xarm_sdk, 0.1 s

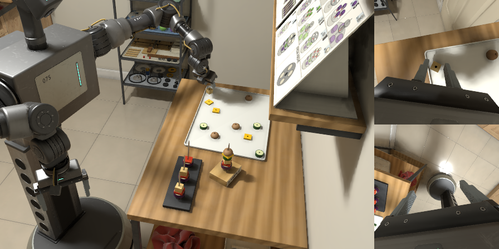R 402 -309 224, 0 0 -100, -57 -82 0, 110. L 392 683 57, 8 54 -84, 99 -16 0, 37. Base. Camera 1005 -741 1053, -35 69 -63, 88 48 3
right.set_servo_cartesian([402.1, -309.3, 223.9, -179.9, 0.0, -34.9])
right.set_gripper_position(850)
left.set_servo_cartesian([392.1, 682.7, 57.1, -180.0, -33.0, 81.0])
left.set_gripper_position(289)
base.move(0.0, 0.0, 0.0)

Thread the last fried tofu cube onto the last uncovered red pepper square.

right.set_servo_cartesian([402.4, -309.4, 223.7, -179.9, 0.1, -34.9])
left.set_servo_cartesian([392.8, 682.5, 55.9, -179.9, -33.0, 76.7])
